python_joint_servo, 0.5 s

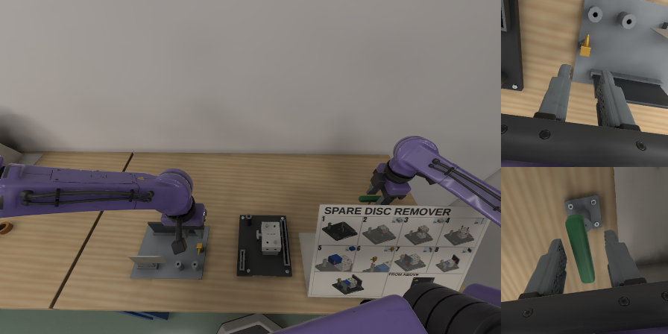R joints 122 104 52 114 -67 -105 -29, 373 -491 136, 0 -1 -100, -97 26 -1, 45. L joints 120 26 51 118 -57 -66 81, 400 77 142, 0 0 -100, 26 96 0, 32. Torso joints 843. Base. Camera 125 -19 705, 63 -16 -76, -24 -97 0
right.servo_j([2.123, 1.812, 0.914, 1.984, -1.166, -1.830, -0.511])
right.gripper.move(0.045)
left.servo_j([2.093, 0.446, 0.885, 2.058, -0.989, -1.156, 1.415])
left.gripper.move(0.032)
torso.move(0.843)
base.move(0.000, 0.000, 0.000)

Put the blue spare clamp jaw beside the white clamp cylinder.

right.servo_j([2.118, 1.799, 1.020, 1.944, -1.059, -1.994, -0.320])
right.gripper.move(0.080)
left.servo_j([2.092, 0.444, 0.885, 2.057, -0.988, -1.156, 1.415])
